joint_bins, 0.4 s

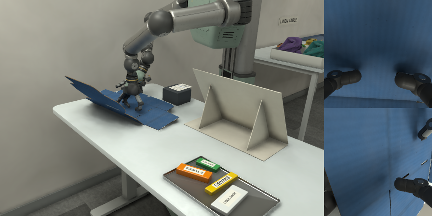R joints 50 65 -98 124 -13 -42 82, 442 -187 776, 51 27 -82, 73 37 58, 39, tips 0 -29 129, 23 100 131, 0 28 131, -23 100 132. L joints 86 5 -119 86 -60 -2 108, 480 -3 769, 0 -1 -100, -46 89 -1, 41, tips 0 30 129, 23 -99 132, 0 -28 130, -23 -101 130. Torso joints 746. Base. Camera 822 1363 1361, -32 -87 -38, -94 34 2

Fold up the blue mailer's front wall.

128 128 128 128 128 128 128 87 128 127 128 128 128 128 128 128 128 128 128 128 124 127 126 123 130 127 125 83 128 128 128 128 127 127 128 128 128 128 128 128 128 128 128 128
